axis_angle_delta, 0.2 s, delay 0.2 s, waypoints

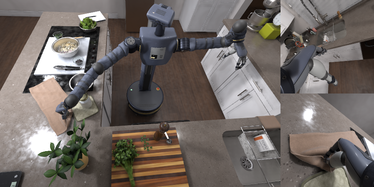R 562 -713 23, 5 -1 -100, -17 -99 0, 0, tips 12 39 124, 17 48 124, 7 45 63, -10 42 57, -22 41 51. L 379 440 345, 0 0 -100, -91 -42 0, 96, tips 15 12 123, 21 -106 124, 4 -106 125, -13 -107 122, -28 -104 102. Camera 984 -281 965, -52 11 -85, 9 99 7

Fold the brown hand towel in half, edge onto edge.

right position: 0.1 1.0 1.0; thumb: 0.8 3.5 -1.8; index: 0.7 -3.0 -1.8; middle: 0.0 0.0 0.0; ring: 0.0 0.2 -0.1; little: 0.1 -0.2 0.1
left position: 0.1 0.0 0.1
